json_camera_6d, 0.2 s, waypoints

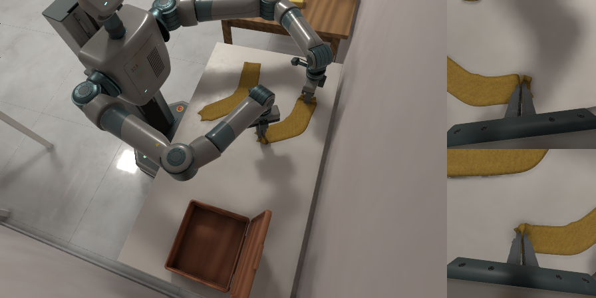R 156 -60 1145, 12 42 90, 98 -22 -2, 5. L 362 -213 1189, 11 41 91, 42 -85 33, 5. Base. Camera 1042, -11 -41 -90
{"right": {"position": [0.156, -0.060, 1.145], "rotation": [-0.189, -0.882, 0.432, 0.975, -0.220, -0.023], "gripper": 0.005}, "left": {"position": [0.362, -0.213, 1.189], "rotation": [-0.901, -0.341, 0.267, 0.418, -0.846, 0.331], "gripper": 0.005}, "base": [0.000, 0.000, 0.000]}

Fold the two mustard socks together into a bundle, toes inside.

{"right": {"position": [0.154, -0.072, 1.133], "rotation": [-0.191, -0.882, 0.431, 0.975, -0.222, -0.023], "gripper": 0.007}, "left": {"position": [0.356, -0.223, 1.173], "rotation": [-0.902, -0.340, 0.266, 0.418, -0.845, 0.333], "gripper": 0.007}, "base": [0.000, 0.000, 0.000]}
